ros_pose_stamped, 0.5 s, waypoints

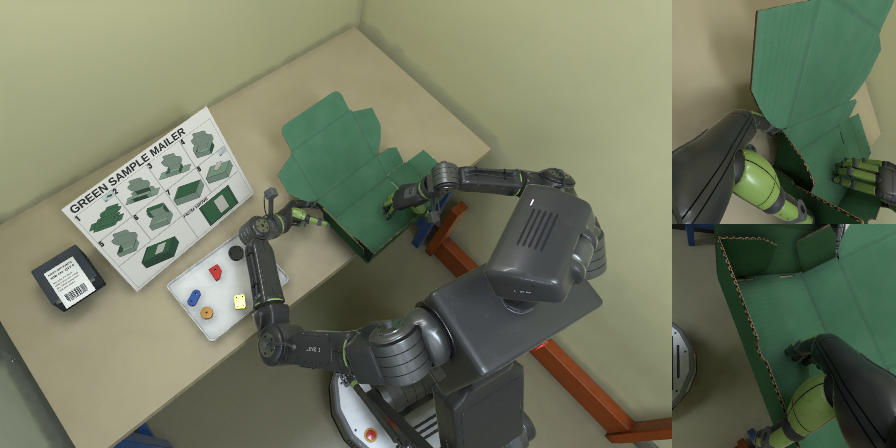R 387 -112 33, -17 -22 -96, 62 74 -27, 96, tips 16 -9 123, 21 106 124, 4 105 125, -13 107 121, -28 103 103. L 497 117 62, -39 -89 -25, -81 21 55, 96, tips 16 13 123, 23 -104 125, 6 -106 125, -10 -40 67, -22 -39 60. Base. Camera -31 475 1280, 35 -28 -89, -48 -87 8
right_pose: {position: {x: 0.3871, y: -0.1123, z: 0.0328}, orientation: {x: -0.338, y: -0.931, z: 0.132, w: 0.041}}
right_gripper: {position: 0.0960}
right_thumb: {thumb_x: 0.0157, thumb_y: -0.0090, thumb_z: 0.1227}
right_index: {index_x: 0.0209, index_y: 0.1062, index_z: 0.1240}
right_middle: {middle_x: 0.0045, middle_y: 0.1054, middle_z: 0.1251}
right_ring: {ring_x: -0.0128, ring_y: 0.1070, ring_z: 0.1211}
right_little: {little_x: -0.0276, little_y: 0.1032, little_z: 0.1029}
left_pose: {position: {x: 0.4967, y: 0.1168, z: 0.0620}, orientation: {x: 0.608, y: -0.503, z: 0.165, w: 0.591}}
left_gripper: {position: 0.0960}
left_thumb: {thumb_x: 0.0156, thumb_y: 0.0128, thumb_z: 0.1228}
left_index: {index_x: 0.0235, index_y: -0.1042, index_z: 0.1248}
left_middle: {middle_x: 0.0061, middle_y: -0.1060, middle_z: 0.1255}
left_ring: {ring_x: -0.0102, ring_y: -0.0403, ring_z: 0.0666}
left_little: {little_x: -0.0215, little_y: -0.0391, little_z: 0.0599}
base: {forward: 0.0000, left: 0.0000, turn_left: 0.000}

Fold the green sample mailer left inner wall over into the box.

right_pose: {position: {x: 0.3815, y: -0.1167, z: 0.0210}, orientation: {x: -0.335, y: -0.927, z: 0.158, w: 0.057}}
right_gripper: {position: 0.0958}
right_thumb: {thumb_x: 0.0149, thumb_y: -0.0082, thumb_z: 0.1235}
right_index: {index_x: 0.0210, index_y: 0.1062, index_z: 0.1241}
right_middle: {middle_x: 0.0052, middle_y: 0.1096, middle_z: 0.1262}
right_ring: {ring_x: -0.0129, ring_y: 0.1071, ring_z: 0.1211}
right_little: {little_x: -0.0278, little_y: 0.1045, little_z: 0.1020}
left_pose: {position: {x: 0.4576, y: 0.0883, z: 0.0887}, orientation: {x: 0.655, y: -0.423, z: 0.263, w: 0.568}}
left_thumb: {thumb_x: 0.0175, thumb_y: 0.0108, thumb_z: 0.1237}
left_index: {index_x: 0.0243, index_y: -0.1068, index_z: 0.1236}
left_middle: {middle_x: 0.0060, middle_y: -0.1068, middle_z: 0.1252}
left_ring: {ring_x: -0.0103, ring_y: -0.0407, ring_z: 0.0657}
left_little: {little_x: -0.0212, little_y: -0.0391, little_z: 0.0600}
base: {forward: 0.0001, left: -0.0001, turn_left: 0.000}
